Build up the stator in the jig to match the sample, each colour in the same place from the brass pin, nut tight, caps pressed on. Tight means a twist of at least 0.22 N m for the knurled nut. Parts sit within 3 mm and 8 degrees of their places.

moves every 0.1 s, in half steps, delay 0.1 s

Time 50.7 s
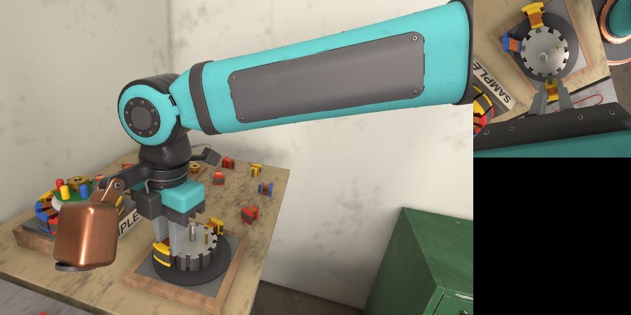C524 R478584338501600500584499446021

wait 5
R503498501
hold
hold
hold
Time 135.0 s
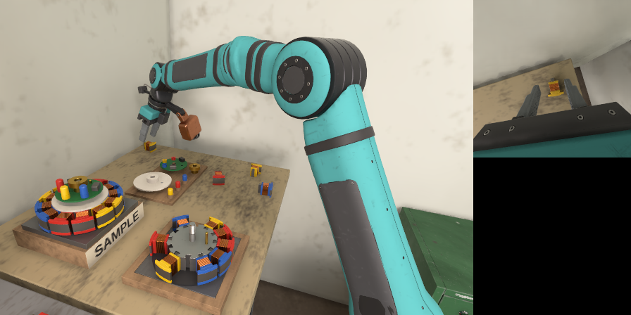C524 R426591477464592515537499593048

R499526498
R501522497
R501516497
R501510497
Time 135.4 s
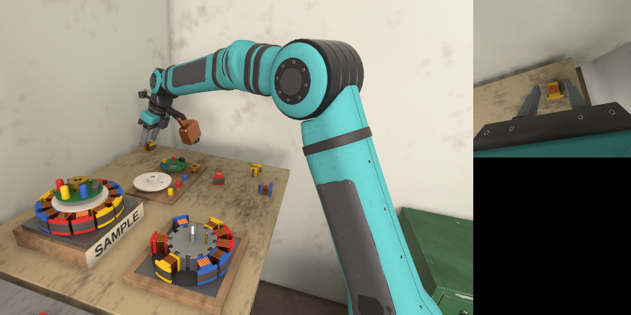C524 R426596477464592515536499593048

hold
hold
hold
R499496498500500500460
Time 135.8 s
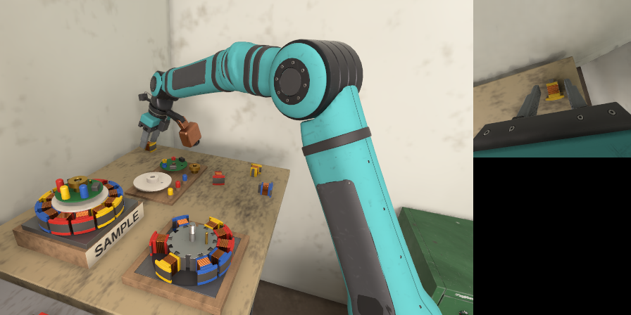C524 R426597477464592515536499593048

R499496498500500500460
R499496498500500500463
hold
hold
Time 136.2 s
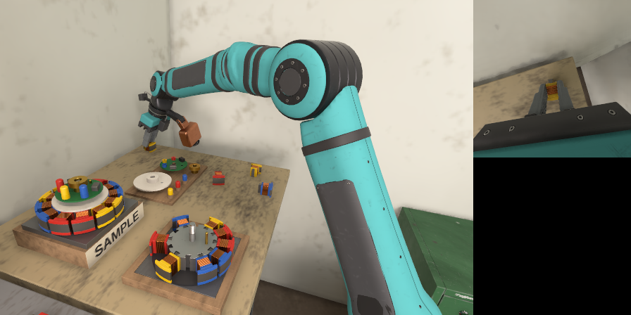C524 R426597477464592515536500593021

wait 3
R501484497
R501470497
R501446497
R504428494
R515414477500494500500
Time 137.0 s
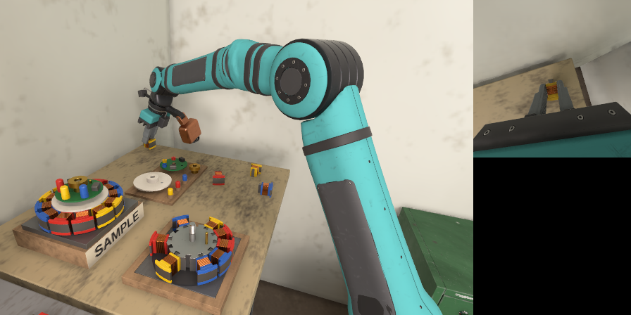C524 R426591477464592515536500593021

R528410452501488502500
R547428423501480502500
R559452399500472500500
R565472386500466500500
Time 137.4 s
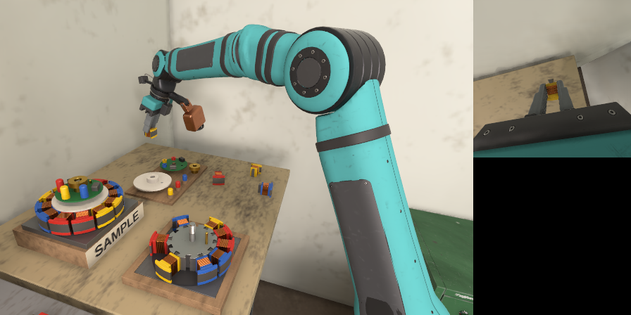C524 R433579466462592511526499597021

R565484382499460498500
R562488383500454500500
R557492389499452498500
R553494393498450501500
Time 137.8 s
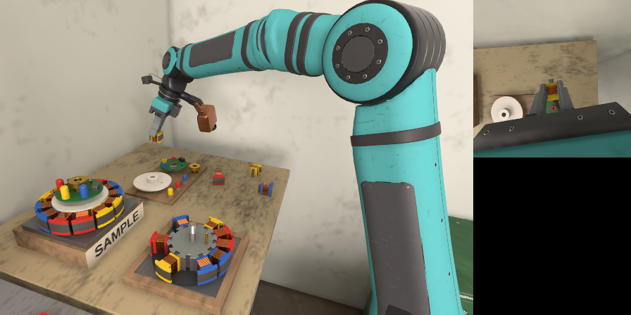C524 R441578450461592503506499600021

R550496397499450498500
R548496399500450500500
R548496399500450500500
R550494399500450500500
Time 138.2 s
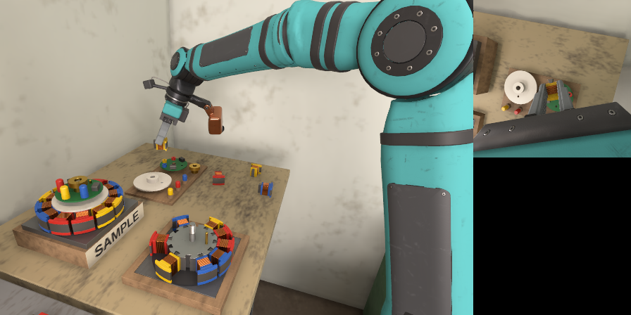C524 R449578435461592493479499598021

R550494399499450498500
R553494400499450498500
R551496400499450498500
R552498402498450501500
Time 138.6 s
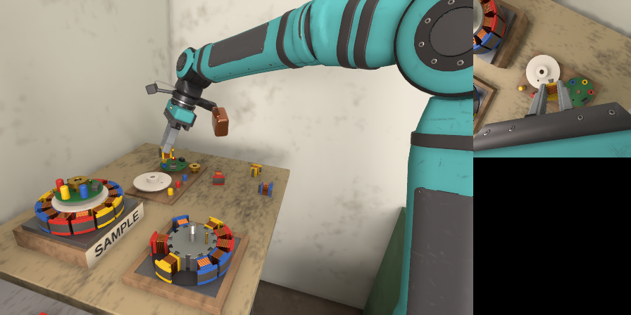C524 R458578417466592481450499587021

R552496402498450501500
R552496402500450500500
R552496402500450500500
R552496402500448500500
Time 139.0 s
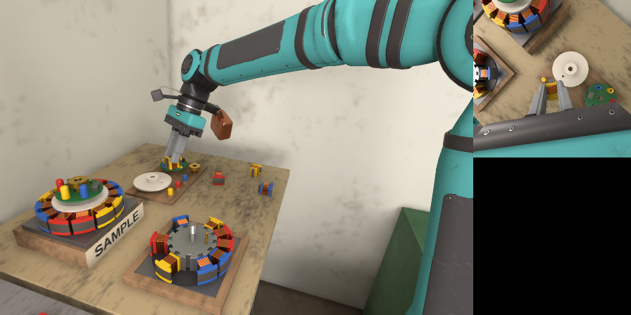C524 R465578404471592474431499573021

R552498402499448498500
R552496404499450498500
R552494404500450500500
R553494406500450500500
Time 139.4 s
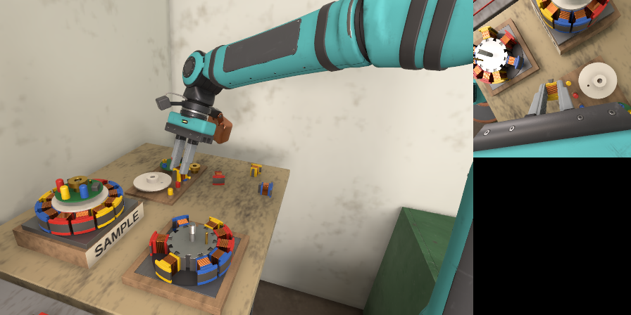C524 R473578389480592467414500551021

R553494406500450500500
R552496404499450498500
R551496407499452498500
R547496413500454500500
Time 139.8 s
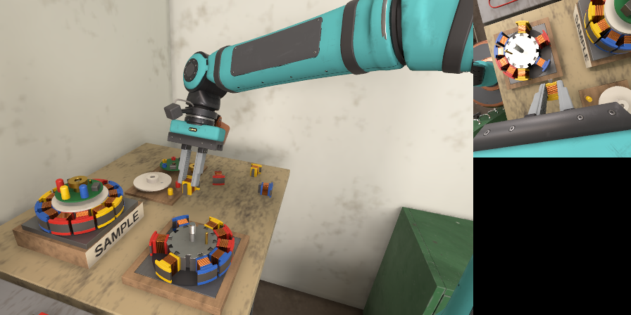C524 R482577373491592462403500523021

R543496423498460501500
R532504440498468501500
R522514457498478501500
R511522474500486500500
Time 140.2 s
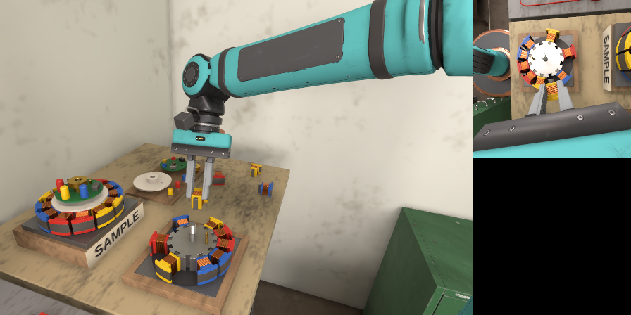C524 R487578364497592461400499506021

R503522486
R502516493
R500512496500500500500
hold
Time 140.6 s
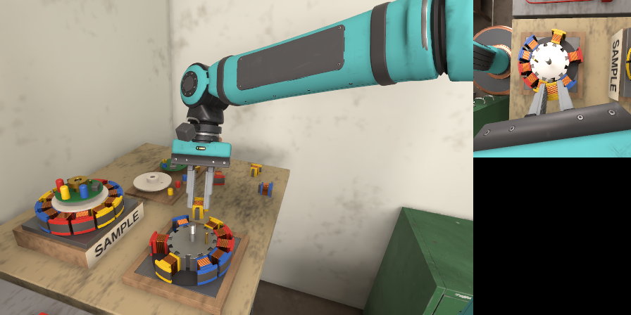C524 R487581363498592461400500504021

hold
hold
R500498500
hold
hold
hold
hold
R502498499
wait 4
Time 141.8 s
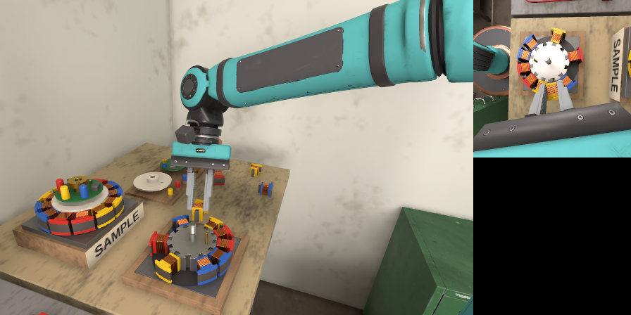C524 R487582363498592461400500504021

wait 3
R502500499
R499502498
hold
R499502498
R499502498
R502504499
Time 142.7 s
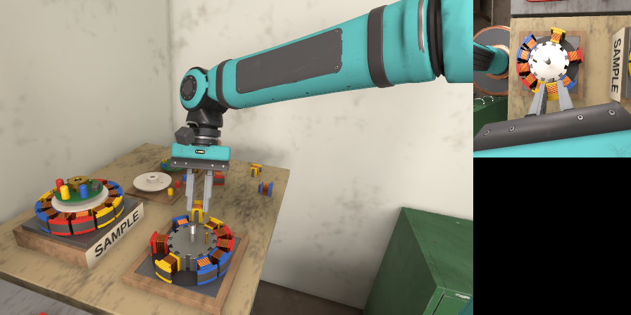C524 R487583363498592461400500504021

R502506499
R502506499
R502506499
R500506500
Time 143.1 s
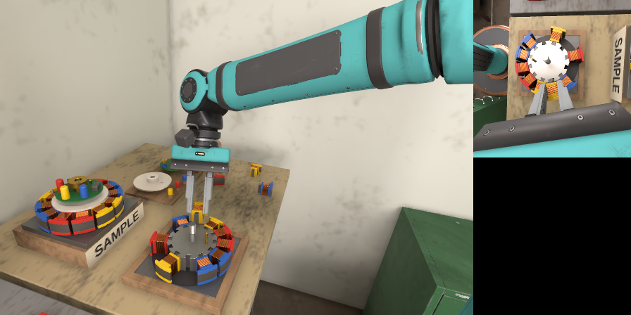C524 R487584363498592461400499504021

R502506499
hold
hold
hold
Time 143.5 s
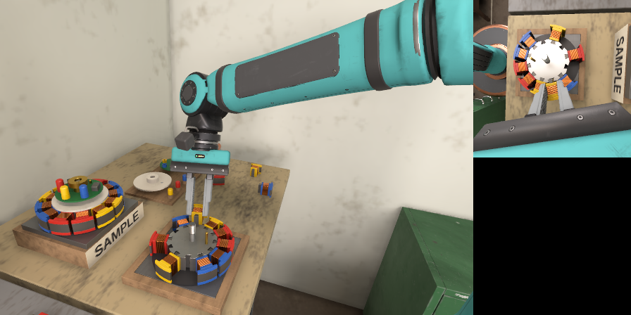C524 R487585363498592461400499504021

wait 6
R502500499
R502502499
R502506499
R502508499
R502510499
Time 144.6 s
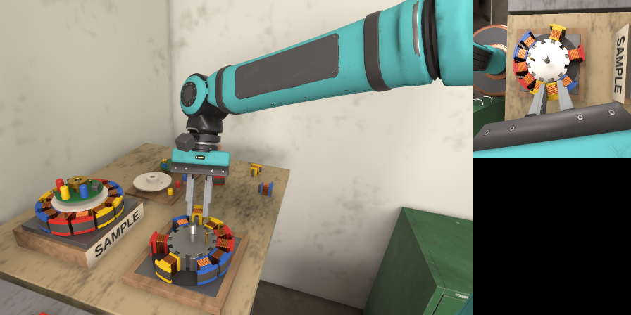C524 R487586363498592461400499504021

R502510499
R502508499
R502506499
hold
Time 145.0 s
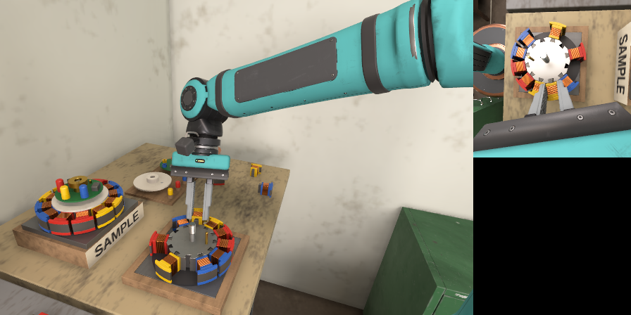C524 R487588363498592461400499505021

hold
hold
hold
R502498499500500500515
R502498499500500500510
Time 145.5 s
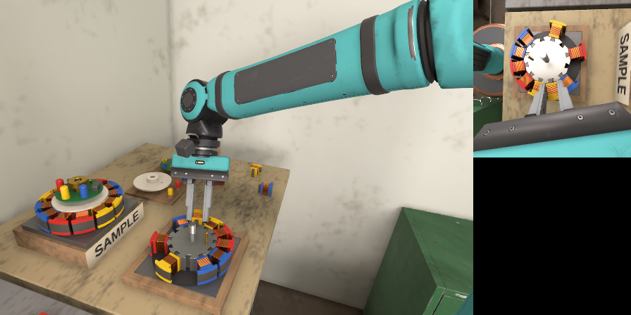C524 R487588363498592461400499504024

hold
hold
hold
hold
R501486497
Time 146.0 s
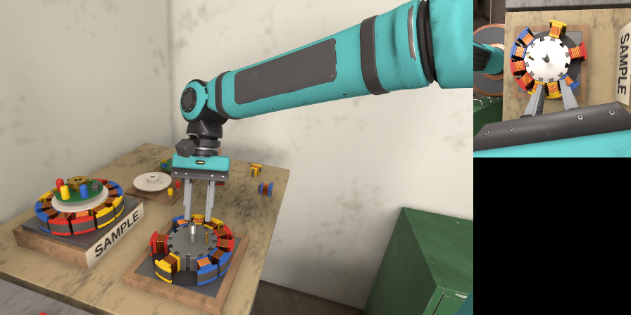C524 R487588363498592461400499504031

R502474499
R507462506502508499500
R513460516504516499505
R521468526506528500500
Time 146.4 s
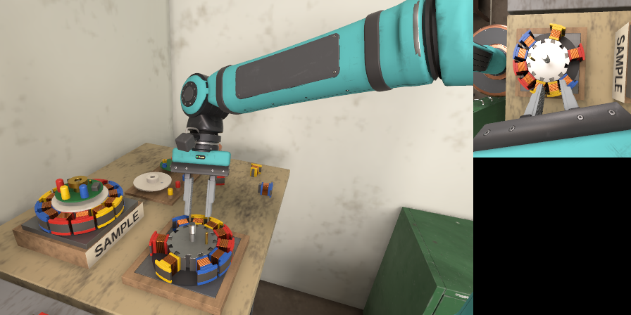C524 R488583364496592462400500509036

R527480535508536499500
R531490541510544498500
R533496545512546497500
R535498546511548496500
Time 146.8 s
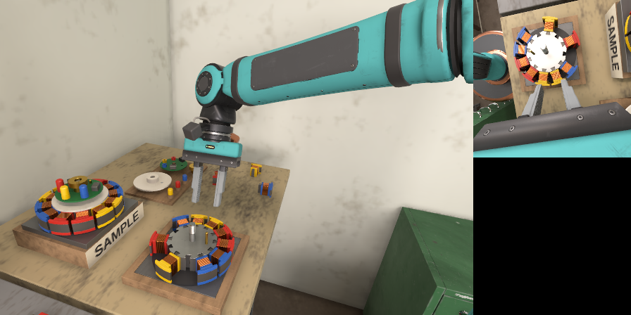C524 R491582370490594467404500529036

R535500546511546496500
R535500546510548494500
R536500548510546494505
R536498548510548494500
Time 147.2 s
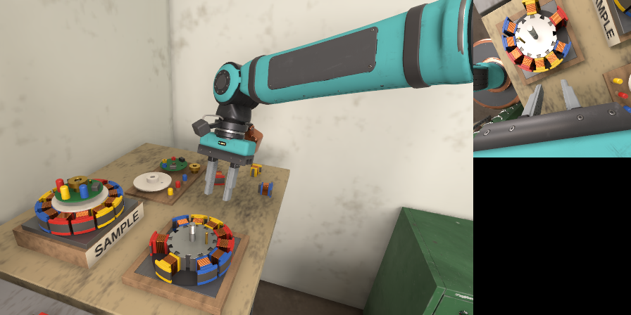C524 R497582378485596477416500555041

R536498548510546494500
R537500546510548492500
R538500547510546492500
R537500546509548490500
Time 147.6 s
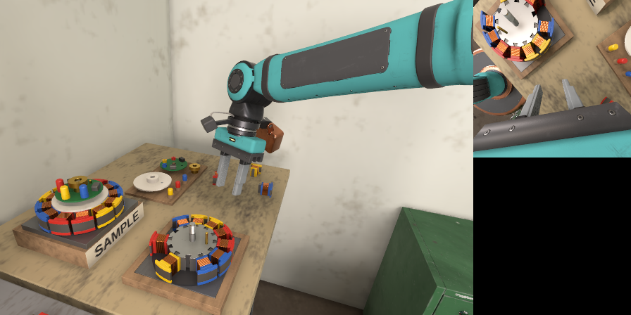C524 R503582385484598486433500574041

R538500547507548491504
R540500547507548491500
R540500547507546491500
R540498547506546489500
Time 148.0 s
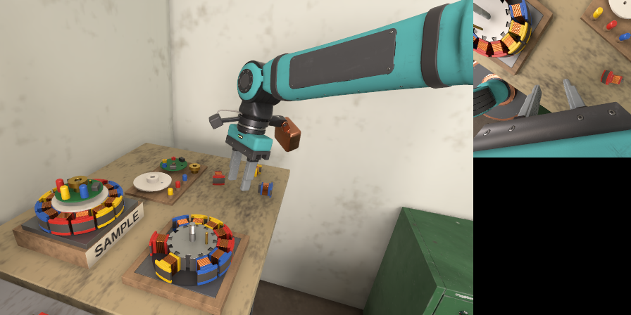C524 R508582392485599492452500588045

R539498545505546490500
R541498544505548490500
R541498544505548490500
R541498544504548488504
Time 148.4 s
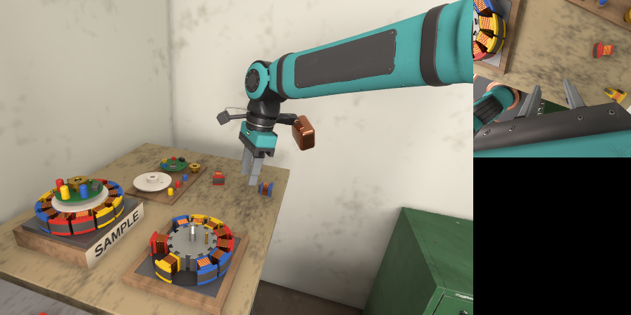C524 R514582399489599498476500597045

R542498546502546488500
R542498546502546488500
R541498544500546489500
R540506540500544489500
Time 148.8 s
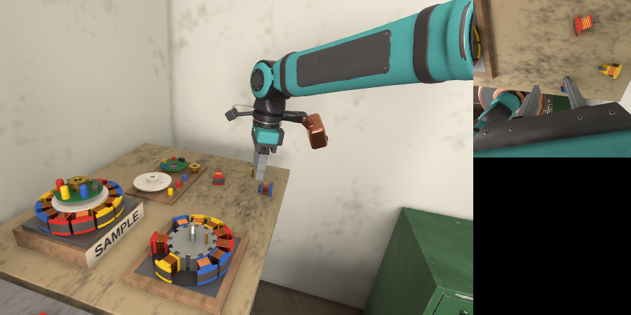C524 R520582407495600500501500600049

R536518537500538489500
R530530531499526492500
R522536524500514496500
R515534516
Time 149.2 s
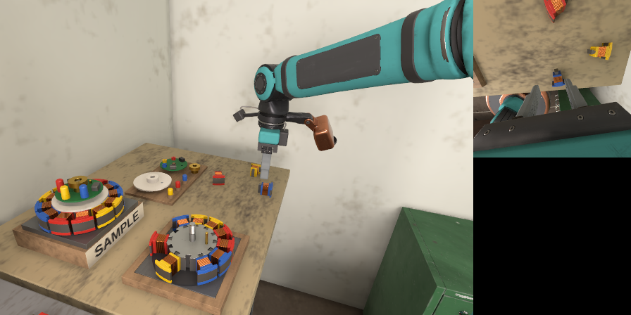C524 R525586412500600500518500598049

R510528509
R506520504
R505512502
hold
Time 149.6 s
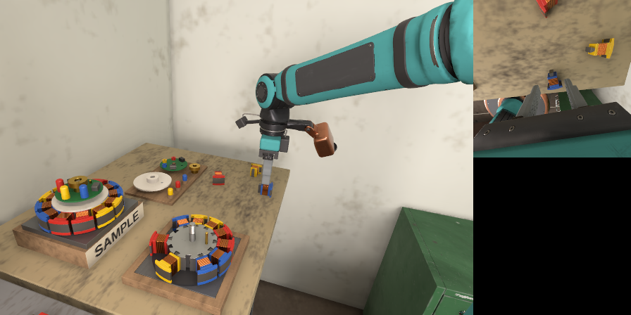C524 R526590414500600500519500598049

R502502499
hold
hold
hold
R500504500
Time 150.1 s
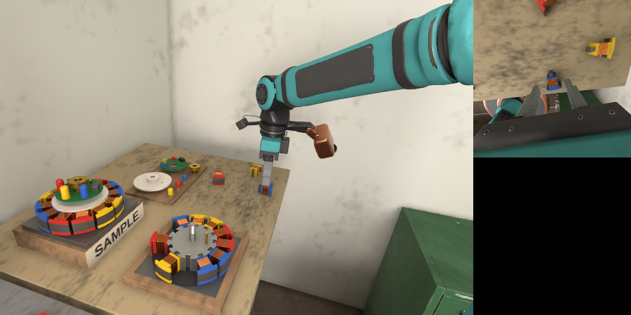C524 R526591414500600501519499598049

R500510500
R500518500
R500524500
R500526500
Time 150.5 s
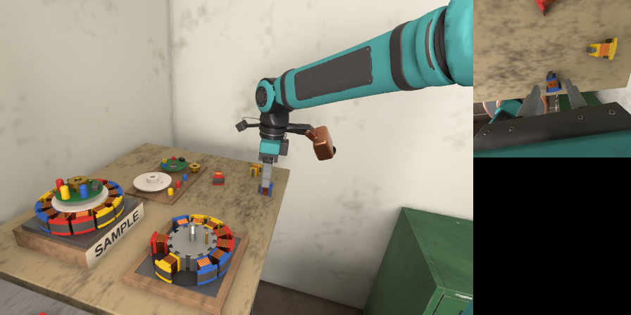C524 R526594414500600501519499598049

R499522498
R499516498
R499510498
hold
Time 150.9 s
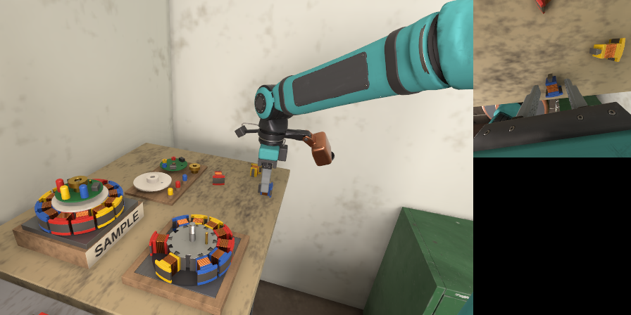C524 R526597414500600501519499598049

hold
hold
R501498497500500500460
R501498497500500500460
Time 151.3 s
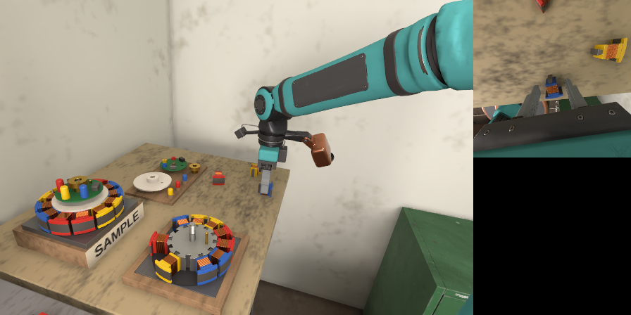C524 R526597414500600501519499598028

R501498497500500500462
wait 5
R502486499
R502470499
R500446500
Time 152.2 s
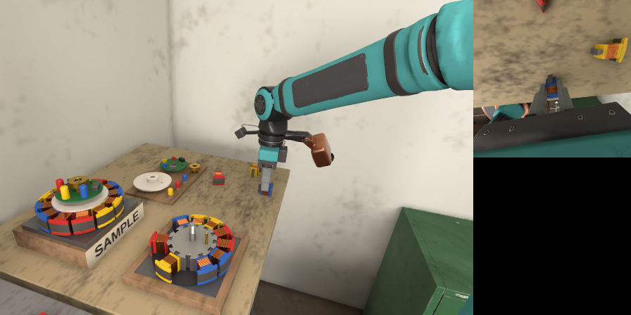C524 R526596414500600500519500598021

R497428497500496500500
R489422487500484500500
R480430476500470500500
R472448468500458500500
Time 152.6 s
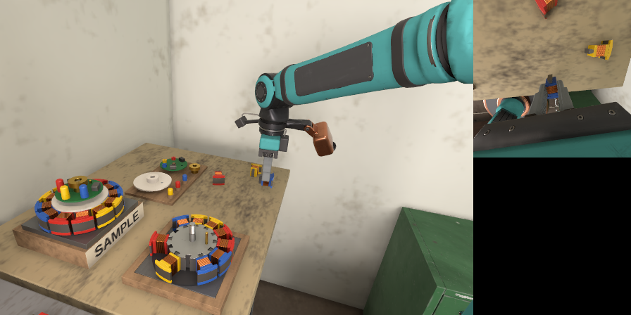C524 R524585413500600501512499599021

R471468464500452500500
R468482463500450500500
R469488460500450500500
R468492461501450502500
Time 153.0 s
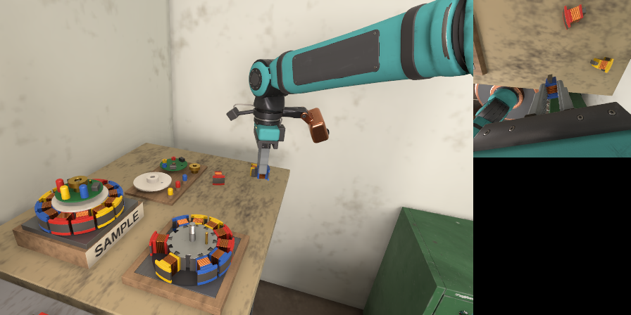C524 R520582408500600501486500599021

R468494461501450502500
R468494461499450503500
R468494463500450500500
R470494462500450500500
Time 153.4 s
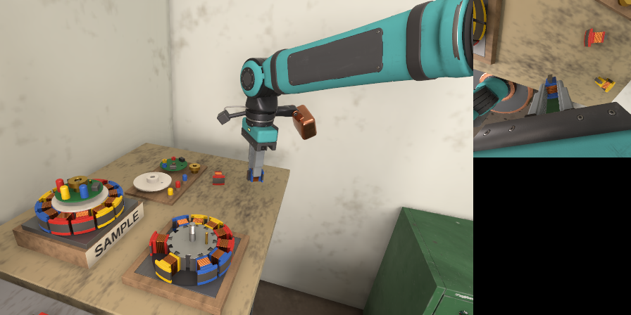C524 R515581403500600501463499593021

R469494460500450500500
R469494460500450500500
R468494461500450500500
R468494461500450500500
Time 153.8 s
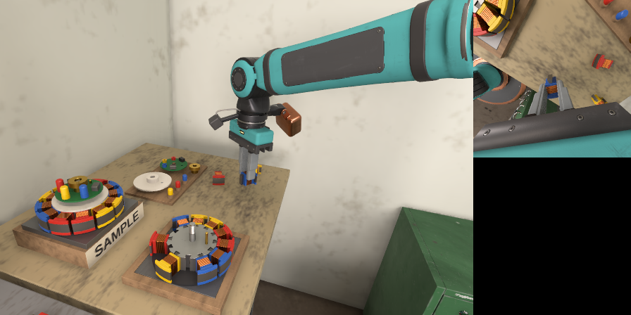C524 R510581397500600501439500579021

R468496461498450501500
R469494460499450503500
R470494462499450503500
R470494462501450502500
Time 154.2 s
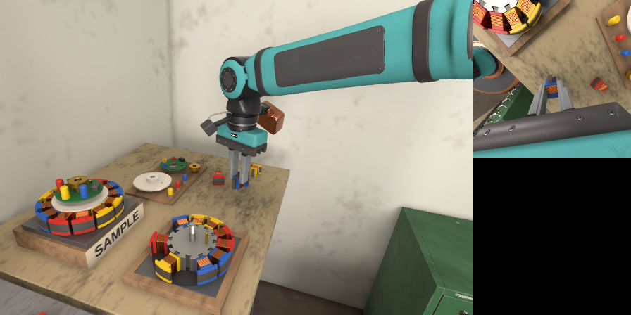C524 R505580391500600500420500559021

R468494463500450500500
R468496463500450500500
R468494463500450500500
R468494461500450500500
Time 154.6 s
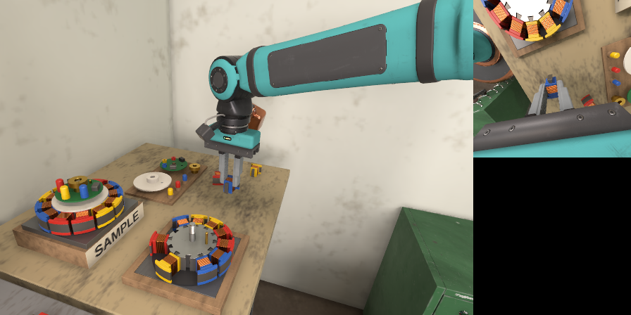C524 R500580385500600500405500532021

R468494461498450501500
R468494461498450501500
R470494462499450503500
R470494462501450502500
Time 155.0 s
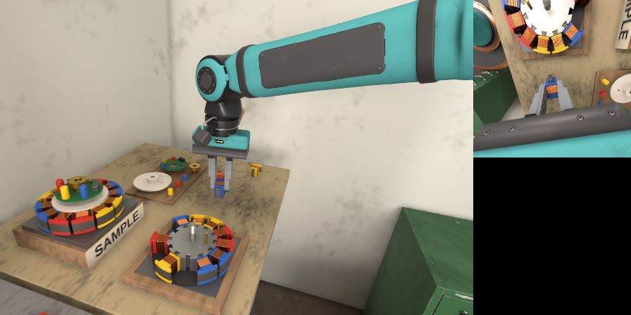C524 R495579380500600500400500509021

R470494462501450502500
R468494463500450500500
R468494463498450501500
R468494463498450501500
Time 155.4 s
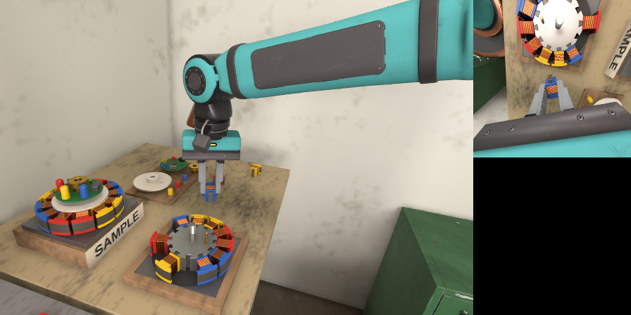C524 R490579374500600500402500481021

R470494462498450501500
R468494463500450500500
R468494463500450500500
R468494463501450502500
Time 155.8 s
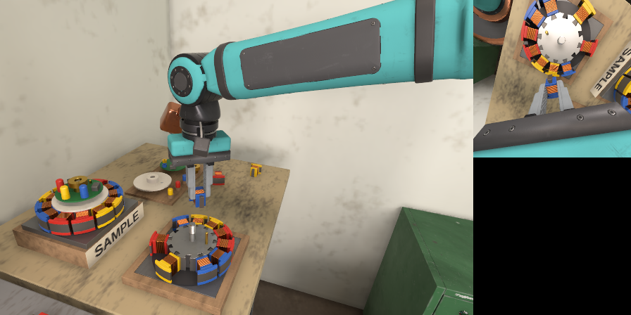C524 R485578369500600500411500455021

R470494462499450503500
R469494460499450503500
R470494462498450501500
R472494466500454500500
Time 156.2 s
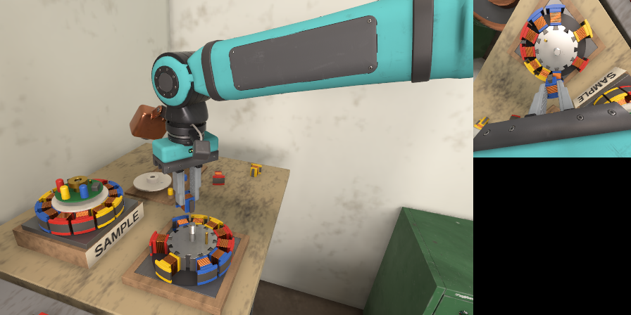C524 R480578363500600500426500432021

R476496471500460500500
R480504476500468500500
R484514481498476501500
R487520488
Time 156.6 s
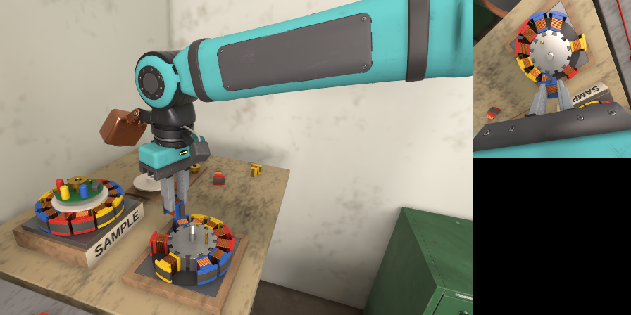C524 R476578359500600500443500418021

R491522493
R495518498
R499512498
hold
